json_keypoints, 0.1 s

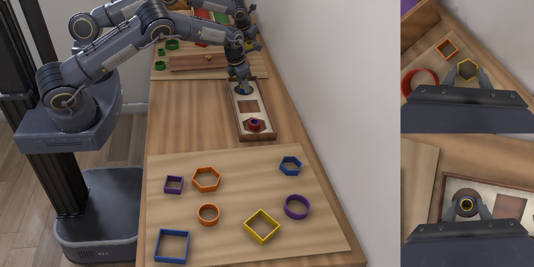R 661 32 34, 29 8 -95, 27 -96 0, 46. L 750 390 34, 37 33 -87, 66 -75 0, 47. Base. Camera 435 -1019 750, 4 74 -67, 100 -6 -1
{"right": {"points": [626.2, 21.9, 148.6, 652.2, 63.2, 34.1, 670.2, -0.2, 34.3]}, "left": {"points": [705.7, 350.3, 137.8, 772.7, 364.6, 33.7, 728.0, 415.1, 33.8]}, "base": [0.0, 0.0, 0.000]}

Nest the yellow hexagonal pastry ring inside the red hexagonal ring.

{"right": {"points": [626.0, 20.9, 162.0, 652.0, 62.2, 47.5, 670.1, -1.2, 47.7]}, "left": {"points": [704.2, 347.8, 155.7, 769.5, 364.1, 51.6, 728.2, 410.9, 51.7]}}
